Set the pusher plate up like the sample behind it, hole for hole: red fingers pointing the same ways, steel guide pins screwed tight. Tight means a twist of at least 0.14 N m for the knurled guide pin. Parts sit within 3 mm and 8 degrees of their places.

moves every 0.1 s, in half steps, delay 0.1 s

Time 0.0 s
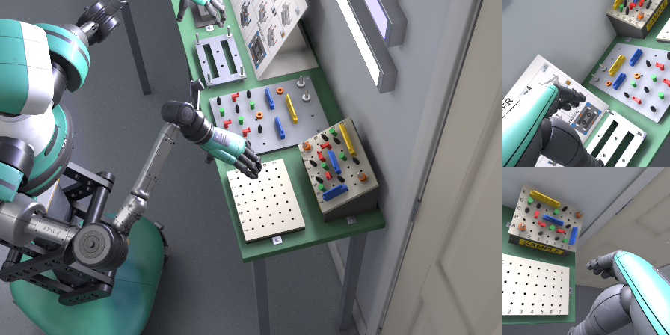C558 R469860472500600500599500483096t515488623i521606624m504606625r487607622l472604602e402840406 L445862591500600500402500517096t515512623i521394624m504394625r487393622l472396602e369878608

hold
R498492499e497486497 L498494499
R498478499e491460496 L498480499e503486497
R498460499501500498500e485434496 L498462499501500498500e503470495
R498446501e482422499 L498448501e503456497
R496440501e483420502 L496440501e504448499
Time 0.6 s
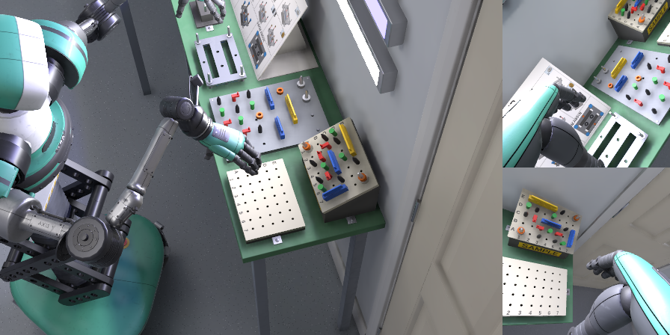C558 R469855472500600500599500483096t515488623i521606624m504606625r487607622l472604602e401833406 L445856591501600500402501517096t515512623i521394624m504394625r487393622l472396602e369875607

R498448499e484432504 L498448499e502450499
R502454499e487438503 L501454498e499454498
R502460499e487442503 L502458499e496456499
R500458500e489444503 L502458501e498456499
R500462500e489448503 L500460500e499458498
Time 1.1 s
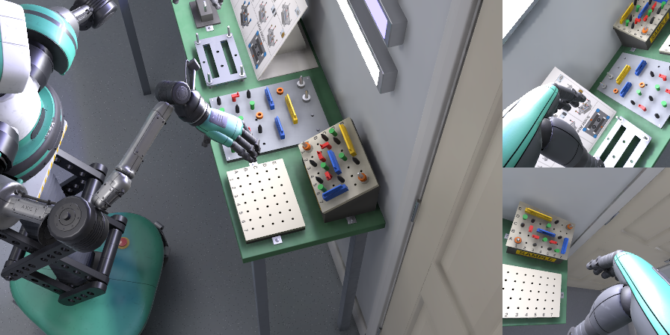C558 R469842472501600500599499483096t515488623i521606624m504606625r487607622l472604602e397815407 L444844591501600500402501517096t515512623i521394624m504394625r487393622l472396602e370862607

R500464500e491446504 L500462500e497460495
R502472499e489448503 L501472498e494466492
Re493466502 L502486501499500502500e496480493
R501500498499500502500
hold
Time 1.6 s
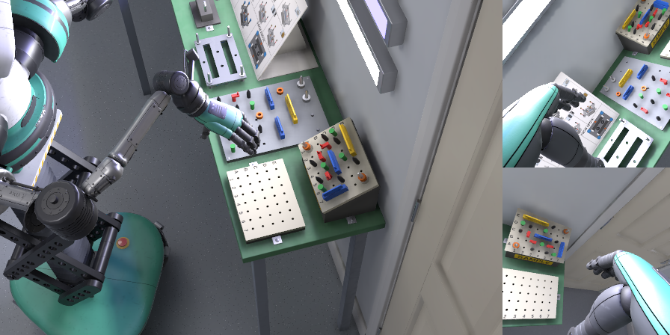C558 R469835472500600500599500483096t515488623i521606624m504606625r487607622l472604602e394803407 L444837591500600500402500517096t515512623i521394624m504394625r487393622l472396602e369853606

R502498501500500500500 L502500499
hold
hold
B502497502
B508491507
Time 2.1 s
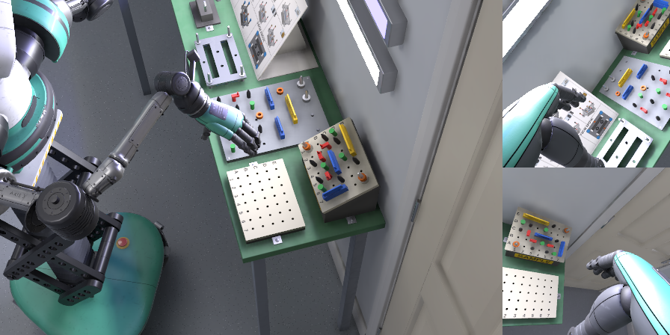C558 R469836472500600500599500483096t515488623i521606624m504606625r487607622l472604602e394803408 L445837591500600500402500517096t515512623i521394624m504394625r487393622l472396602e369853606

B515484512
L504498493 B522477518
B528470523
B533464527
B537459530
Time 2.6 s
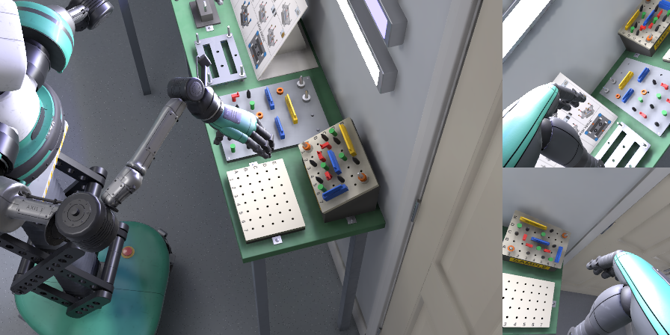C558 R478835468500600500599500489096t515488623i521606624m504606625r487607622l472604602e405803400 L447837586500600500401500512096t515512623i521394624m504394625r487393622l472396602e370853597

B541456534
B544453536
B545453537
B545453536
B543454535
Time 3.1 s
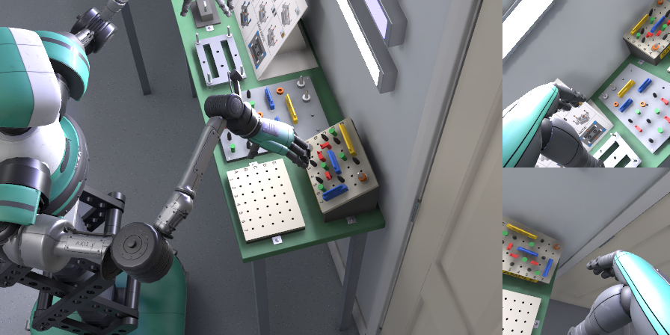C558 R498835459500600500600500501096t515488623i521606624m504606625r487607622l472604602e433803384 L453837573500600500400500499096t515512623i521394624m504394625r487393622l472396602e375853576

B540456533
B537461531
B532466526
B526471522
B520478516
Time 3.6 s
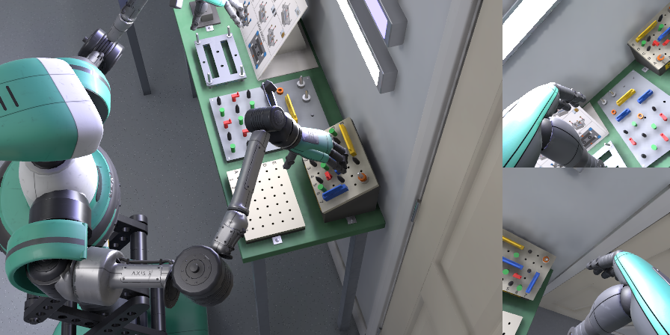C558 R517836454500600500599500512096t515488623i521606624m504606625r487607622l472604602e461803373 L460837562500600500401500489096t515512623i521394624m504394625r487393622l472396602e382853556

B513486511
B506493505
hold
hold
hold
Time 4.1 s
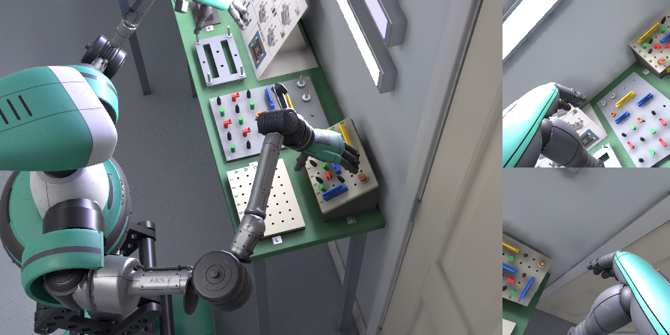C558 R521835454500600500599500515096t515488623i521606624m504606625r487607622l472604602e470803370 L461837560500600500401500486096t515512623i521394624m504394625r487393622l472396602e384853550

hold
hold
E502507
E506529
E512557
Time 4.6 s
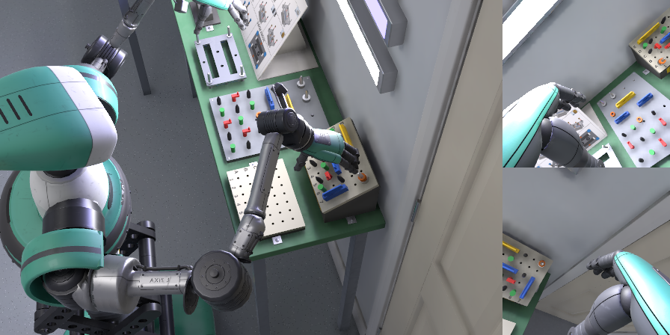C558 R521836454500600500599500514096t515488623i521606624m504606625r487607622l472604602e470803370 L461837560500600500401500486096t515512623i521394624m504394625r487393622l472396602e384853550

E516577
E516574
E511551
hold
hold
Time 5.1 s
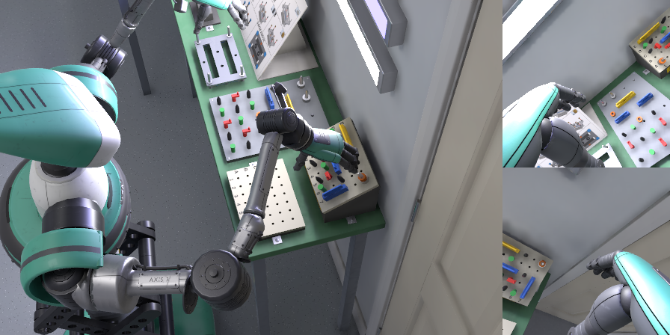C558 R521835454500600500599500514096t515488623i521606624m504606625r487607622l472604602e470803370 L461837560500600500401500486096t515512623i521394624m504394625r487393622l472396602e384853550

hold
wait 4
Lr500503501
Li501500500m501500500r500525500l501510505
Li502500500m502500500r501555484l504540505
Lr502559458l507562484
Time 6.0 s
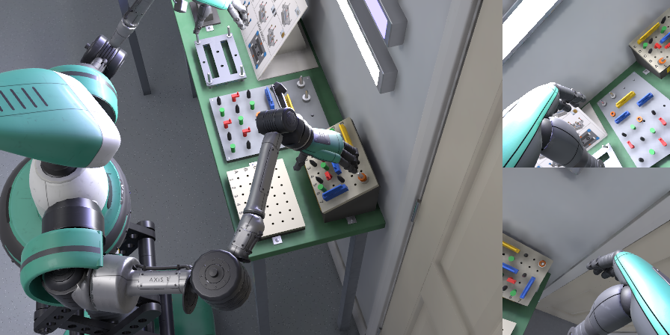C558 R521835454500600500599500514096t515488623i521606624m504606625r487607622l472604602e470803370 L461837560500600500401500486096t515512623i521394624m504394625r487400623l472397603e384853550

Li502500500r502539446l506553457
Ll503526456
Lr501502484l500503472
Lr501500496l500499492
R498500499 L503498500t500497501i500506501m500503500l501499496
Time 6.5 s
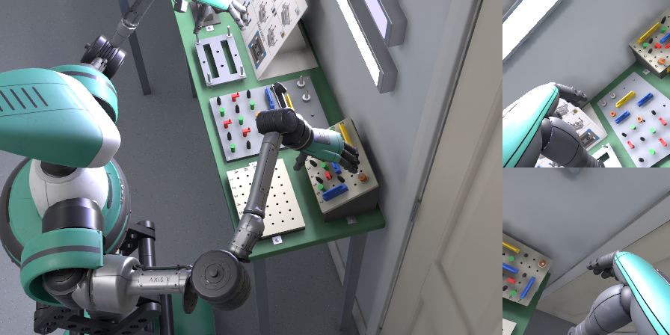C558 R521835454500600500599500514096t515488623i521606624m504606625r487607622l472604602e470803370 L461837560500600500401500486096t515512623i524395624m506394625r490460568l478462564e384853550

R493500492 L514494501501500498500t500491501i500512501m500509500r500500499e493484510
R489500482 L532490504502500494500t500489501i500514501m500512500e489470517
R480498467 L564492506503502490500t500488500i500512500m500512500l500500499e500462520
R470500454 L594502506503504487500t500489500i500511500m500512500
R462500441 L614514509503506487500t500488500i500511500m500512500e539468512
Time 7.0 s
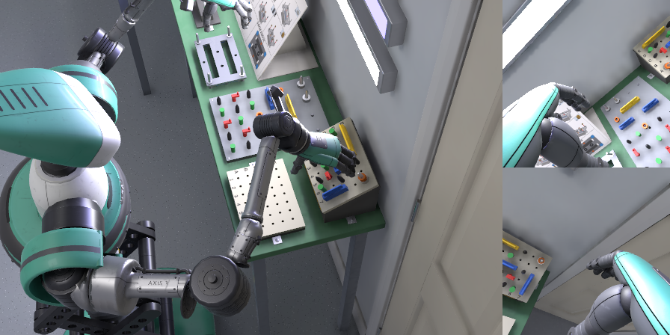C558 R519835451500600500599500514096t515488623i521606624m504606625r487607622l472604602e469803366 L468836561503600501401503487078t515501624i524410626m506406625r490460566l479461560e384848553

R455500430 L621530509503506490500t500486500i500511500m500512500e554478506
R449498421 L618548510502506494500t500488500i500512500m501512500e564492496
R444498415 L611566509501508498500t500489500i500505500m501512500
R439498408 L600582508500508500500t500492500i500505500m500505500
R437500404 L586596506500508503500t500498500m500504500
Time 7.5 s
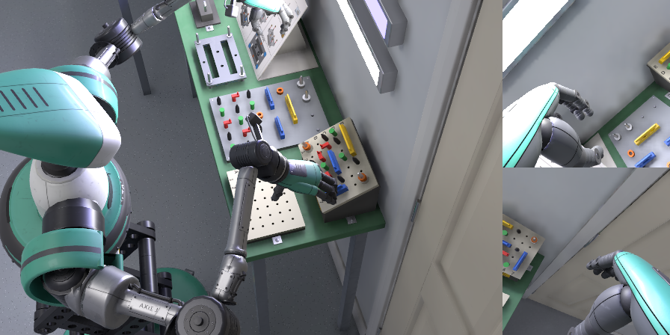C558 R507835433501600501599499514096t515488623i521606624m504606625r487607622l472604602e463804346 L496845564508600502401508492043t515483624i524426626m507424625r490460566l479461560e397842554

R436498403 L570608503499508504500t500498500
R437498404 L558616504499508504500t500494499i499505499m500506499r500500499l500500499
R439498405 L546622502500508503500t500498500i500501500m500501500r500499500l501500500
R442500411 L534626501500508503500l500500501
R445500418 L524628501500508503500l500500501
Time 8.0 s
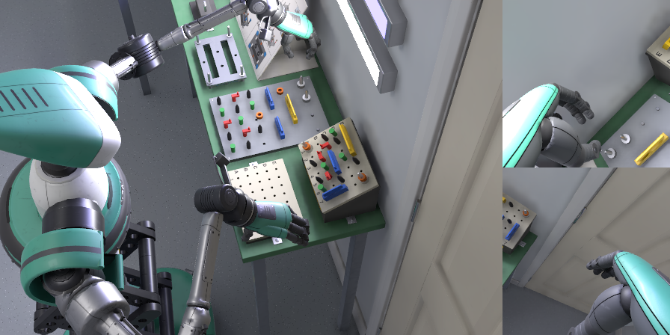C558 R491835409501600501599499514096t515488623i521606624m504606625r487607622l472604602e446808323 L513872566503600500400503499030t515476624i523431625m506430625r490460566l479461559e410849547

R450500427 L518628499500506500500i500499500
R457498437 L513622500501504498500
R468498450 L506612499r500501500
R480498467 L503584500500502500500
R492498484 L501554498
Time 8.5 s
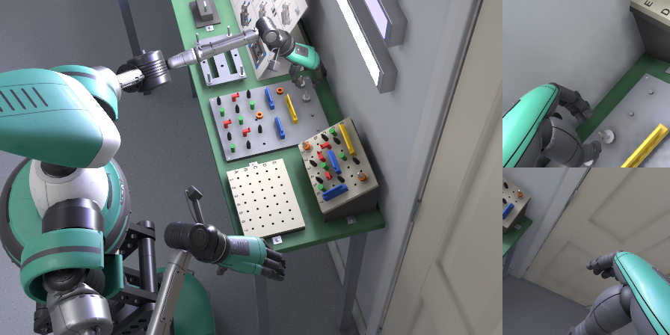C558 R480835391501600500599499514096t515488623i521606624m504606625r487607622l472604602e425811310 L518903566502600500400502504033t515477624i524429626m506429625r490459566l479461560e415856540

R499498494 L503524500
hold
hold
hold
hold
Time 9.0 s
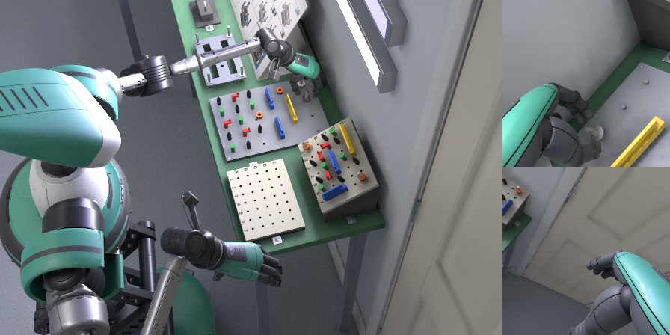C558 R479835389500600500599500514096t515488623i521606624m504606625r487607622l472604602e422811309 L518910566502600500400502504034t515477624i524429625m506429625r490460566l479461560e416857538

L500502500
L500512500502500501500
L498524499t500497500i500503500m500503500
L498526499t500495500i500505500m500505500
L498520499t500495500i500505500m500505500
L500510500t500496500i500506500m500505500
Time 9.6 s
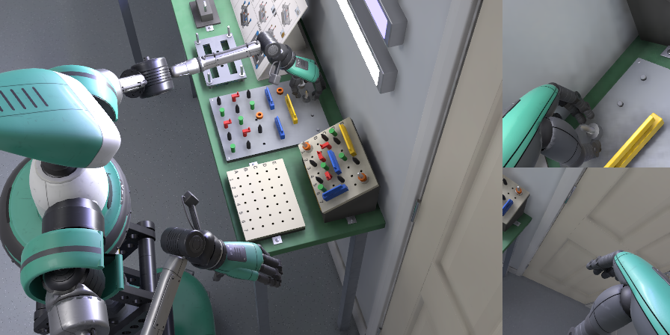C558 R479835389500600500599500514096t515488623i521606624m504606625r487607622l472604602e422811309 L518914566501600500400501504029t515475624i524431626m506431625r490460566l479461560e416858537

Lt500496500i500506500m500505500
Lt500496500i500506500m500505500
Lt500499500i500501500m500505500
Lt500497499i500503499m500502499l500500499
Lt501489497i499505498m500504498r500499498l500500498
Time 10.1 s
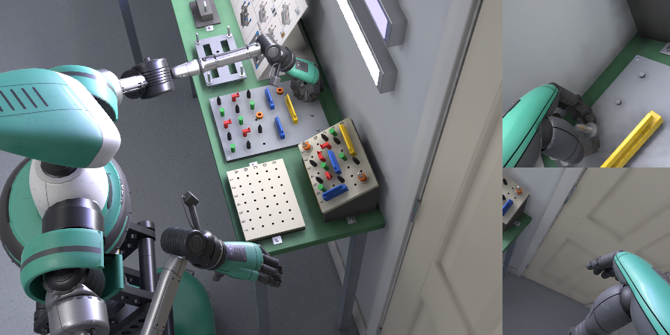C558 R479835389500600500599500514096t515488623i521606624m504606625r487607622l472604602e422811309 L518916566501600500400501504019t515472625i524438626m507437626r490460566l479461560e417858536

L500498500t501486496i499506498m499504497r500500497l501500497
L500486500r500500497
L500470500i499507498m500506498r500500497l501499497
L500450500m500506498r500500497
L497438498t501487497r500500497l501500498
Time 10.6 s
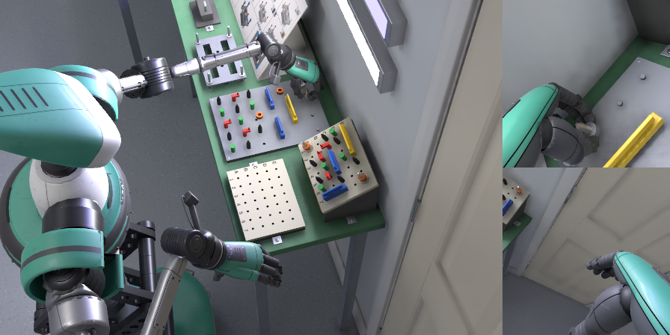C558 R479835389500600500599500514096t515488623i521606624m504606625r487607622l472604602e422811309 L518913566501600500400501504017t515470624i524438625m506437625r490460563l479461557e416858537

L487446485501498496500r500500497l500500498
L474464465500494493500t502486496i499508498m500507497l500500498
L455484440500480493500t502484495i498509497m500508497r500500497l500500498
L443492424500468493500t502483495r500499497l500499498
L434500409499458492500
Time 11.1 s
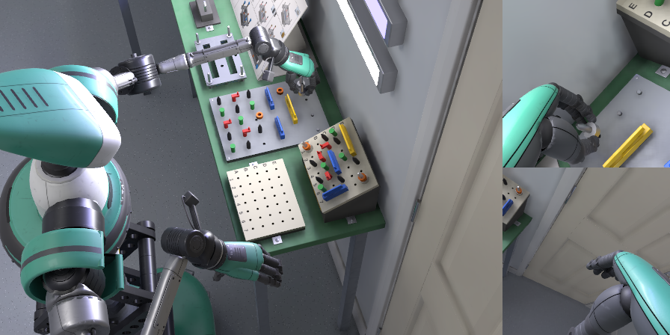C558 R479835389500600500599500514096t515488623i521606624m504606625r487607622l472604602e422811309 L513902559505600502400505498016t515470624i524439626m507438625r491460559l479460553e405860541

L433500406497452490500l500499499
L433502406496448492500r499499499l500499499
L435502407495448496500
L435502407496448499500
L435500407494448501500r500498499
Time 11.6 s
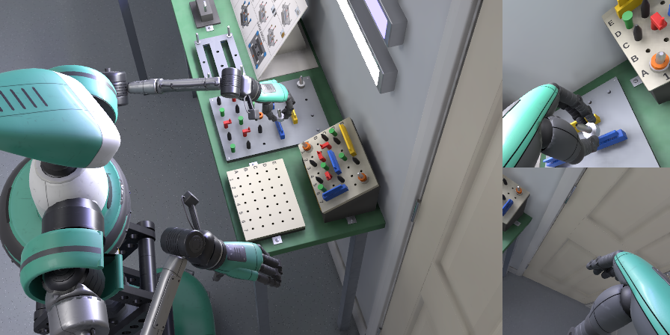C558 R479835389500600500599500514096t515488623i521606624m504606625r487607622l472604602e422811309 L497902536511599504410512459016t515470624i524439625m507438625r490459556l478459551e385870536

L433500406495448504500
L433502406494448505500
L435506407494448508500
L436510409496450509500
L442520415496460512500
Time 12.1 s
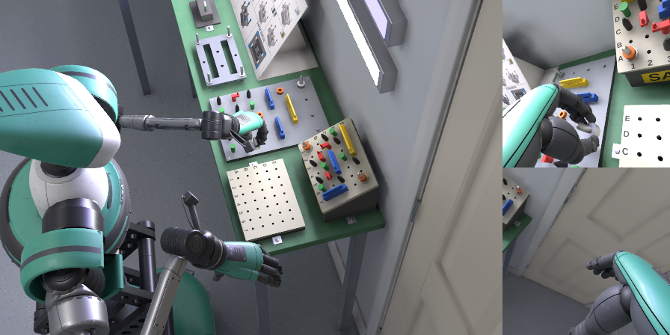C558 R479835389500600500599500514096t515488623i521606624m504606625r487607622l472604602e422811309 L480903513509600503437508423016t515470624i524439625m507438625r490457556l478458551e382882519

L450530427496472512500
L466536452498484509500
L484532475
L494520491499498504500
hold
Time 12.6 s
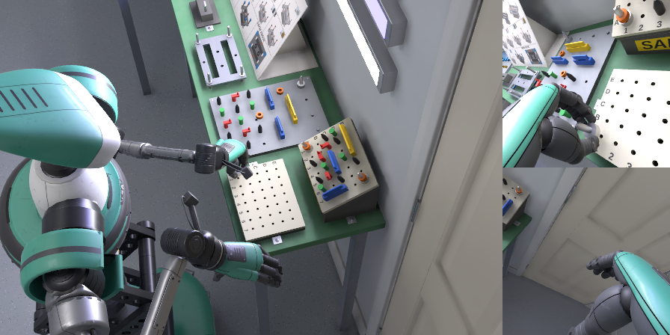C558 R479835389500600500599500514096t515488623i521606624m504606625r487607622l472604602e422811309 L469909498502600503456503410016t515470624i524439625m507438625r490457556l478458551e381886507

hold
hold
L500500500
L500504500498500499500
L500508500497500498500
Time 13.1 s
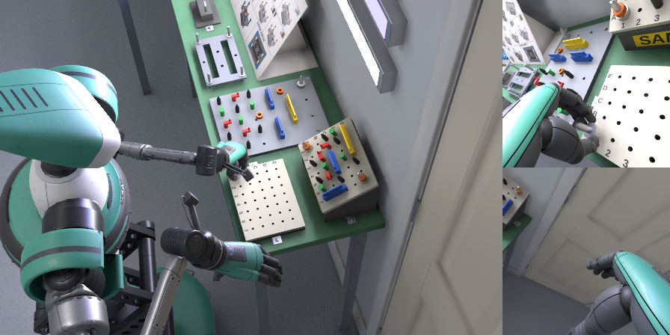C558 R479835389500600500599500514096t515488623i521606624m504606625r487607622l472604602e422811309 L469910497501600502456502410016t515470624i524439625m507438625r490457556l478458551e381886507

L500510500
L500510500
L500510500
L500512500
L500508500
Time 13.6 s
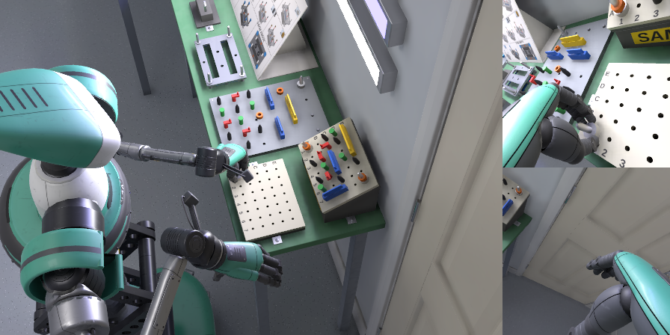C558 R479835389500600500599500514096t515488623i521606624m504606625r487607622l472604602e422811309 L469913497502600500456501410016t515470624i524439625m507438625r490457556l478458551e380886506

L500498500
hold
hold
hold
hold
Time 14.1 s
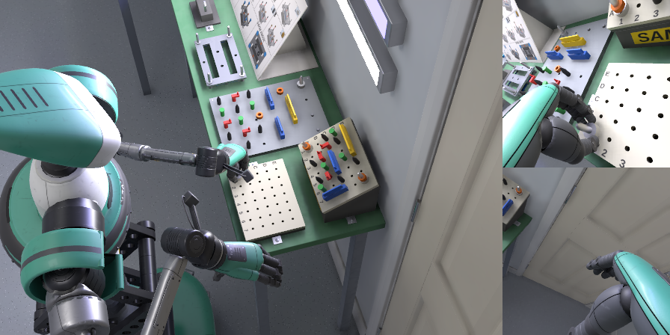C558 R479835389500600500599500514096t515488623i521606624m504606625r487607622l472604602e422811309 L469913497502600500456501410016t515470624i524439625m507438625r490457556l478458551e380887506

Lt503483495
L500500500500516500500
L500500500502556501500
L502500501503592502500
L500500503503608502500e453438620
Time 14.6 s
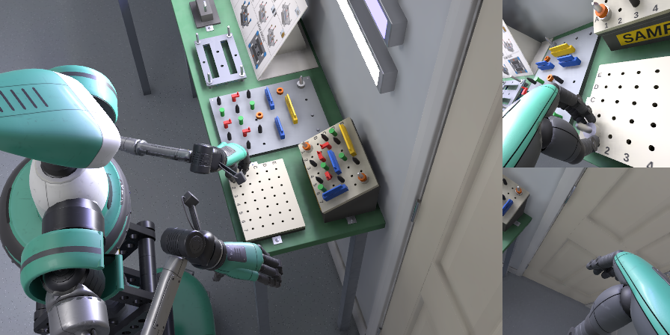C558 R479835389500600500599500514096t515488623i521606624m504606625r487607622l472604602e422811309 L469913497501600501435502424016t516470624i524439625m506438625r490457556l478458551e377885511

L500500503500612500500
L500500503498612499500
L499500502498612499500
L500500500500612500500t500482494
L500500500499610502500
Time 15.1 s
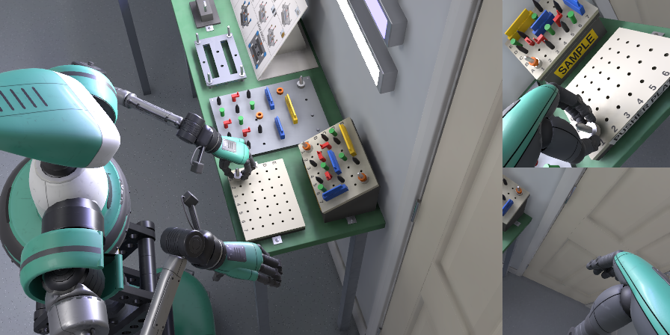C558 R479835389500600500599500514096t515488623i521606624m504606625r487607622l472604602e422811309 L469913497501600502401501512016t517470624i524438625m506439625r490457556l478458551e370865541

L502500501497604500500e559402565
L502500504497598500500e561428542
L501500506497594500500
L502500504497596500500
L503500502497602500500t499483494
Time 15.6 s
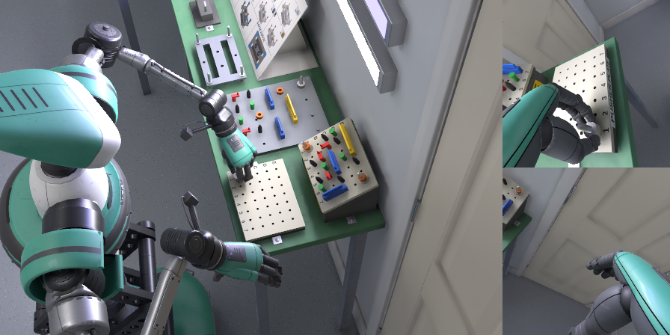C558 R479835389500600500599500514096t515488623i521606624m504606625r487607622l472604602e422811309 L469913498501600501446500584016t517469624i524438625m506438625r490457556l478458551e383845555

L503500502500608500500
L502500501500612500500
L503500500502612501500
L503500500500612503500t499484495
L503500500502612501500t499486495i499509497
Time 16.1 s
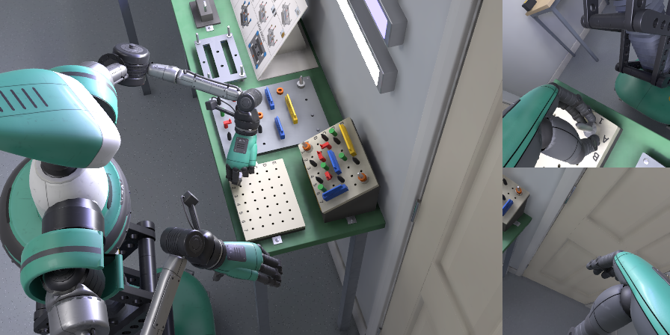C558 R479835389500600500599500514096t515488623i521606624m504606625r487607622l472604602e422811309 L469913498501600500536500593016t517469624i524438625m506438625r490457556l478458551e401856546

L503500500502584501500t499494498i499504499m500503499
L502500501502542501500t500501500i500499500m500499500
L502500501502512501500
L502500501t500502500i500498500m500498500
Lt500502500i500498500m500498500
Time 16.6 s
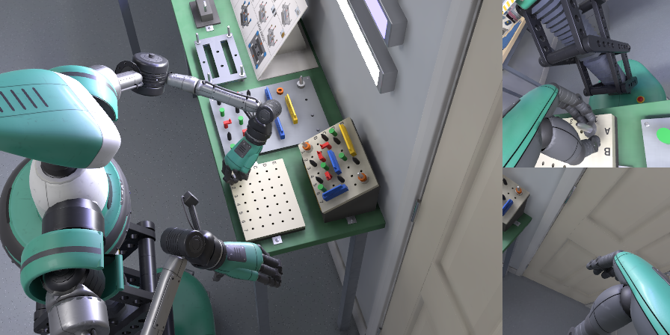C558 R479835389500600500599500514096t515488623i521606624m504606625r487607622l472604602e422811309 L469913498500600499575500566020t517471624i524436626m506436625r490457556l478458551e414857539

Lt500504500i500496500m500496500
Lt499506500i499492499m500492499r500502504l500500503
Li500494500m500494500r500501504l500501503
L500498500500496500500i500497500r500502507l501502506
L497496500500462500500r500500504
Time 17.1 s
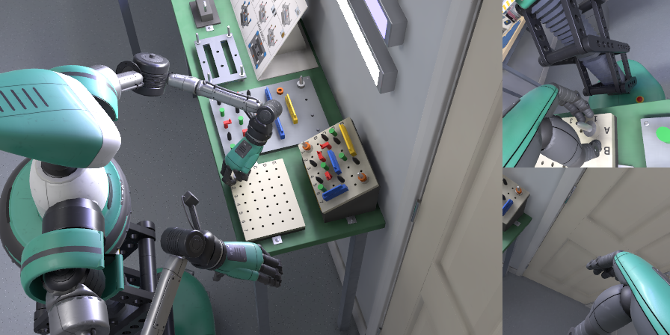C558 R479835389500600500599500514096t515488623i521606624m504606625r487607622l472604602e422811309 L469913498500600500575500566033t516477624i524428625m507428625r490458559l478459554e414857539

L494496501499420502500t499501500r500500504l500500503e441490538
L494498501499394502500r500500502l500500502
L496498502500388500500r500500502l500500502
L499498502500388500500
L500498500498388499500r500501501
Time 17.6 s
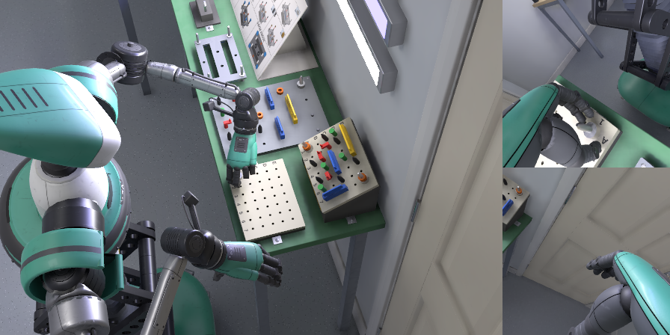C558 R479835389500600500599500514096t515488623i521606624m504606625r487607622l472604602e422811309 L469912498500600500510500600034t515478624i524429625m506428625r490459564l479460559e400855547

L500500500500390497500r500501501l500501501
L497500500501394498500
L497498498498398499500e443476512
L499498494497402498500e437528484
L499500494500400497500e434570457
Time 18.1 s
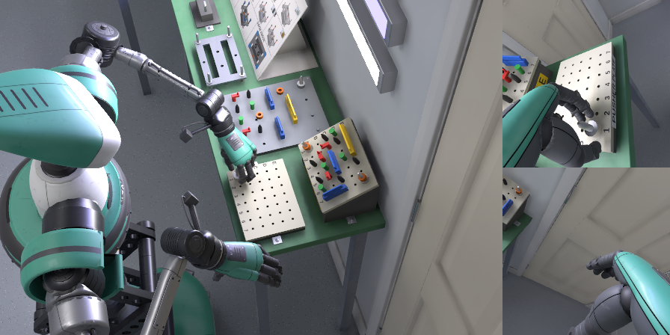C558 R479835389500600500599500514096t515488623i521606624m504606625r487607622l472604602e422811309 L469912498500600500426500567034t515478624i524429625m506428625r490460566l478461560e382845555

L501500498501394498500
L502498501501388498500t500496500i500505500m500505500
L502502501503386500500
L502504501503386500500i500506500m500505500
L501504498503386500500t500497500i500506500m500505500
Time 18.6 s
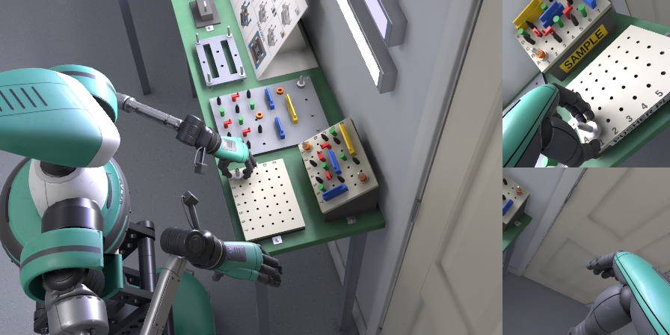C558 R479835389500600500599500514096t515488623i521606624m504606625r487607622l472604602e422811309 L469913498501600500402501481027t515475624i524433626m506432625r490460566l478461560e370867538

L501504498503386500500t500497500i500506500m500505500
L500502497503386500500i500506500m500506500
L501500496502408501500t500501500i500506500m500506500
L501498496503450502500i500501500m500506500
L500500497503486502500t501497500i499503499m500502499
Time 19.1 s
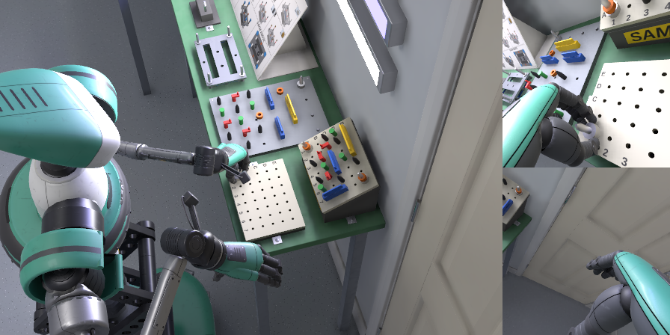C558 R479835389500600500599500514096t515488623i521606624m504606625r487607622l472604602e422811309 L469914498501600501453501412019t515473624i524440626m507438626r490460566l478461560e378886507

L498500499502502501500t501490498i498506498m499505497r500500498l501499498
L497500498500526500500t502483496i498509497m499508496r500500497e487492533
L497500500500570500500t501483495i498509497m499509496l501499497
L497500500500606500500t501483495i498511496m500510496r500500497l501500497
L496500502500622500500r500500497
